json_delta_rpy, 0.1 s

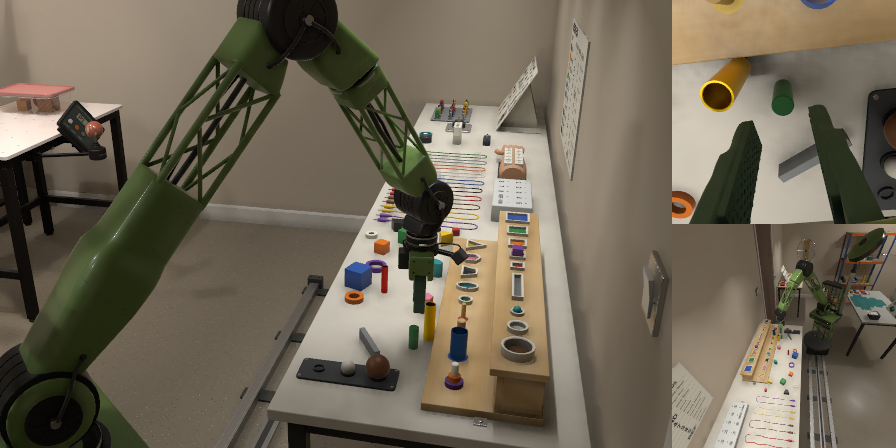R 789 -77 101, 0 0 -100, -69 -72 0, 36. Base. Camera -154 -983 826, 58 72 -38, 78 -63 0

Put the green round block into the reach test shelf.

{"arm": {"position": {"x": -1.1, "y": 1.5, "z": -7.8}, "rotation": {"roll": 0.0, "pitch": 0.1, "yaw": 0.6}}}
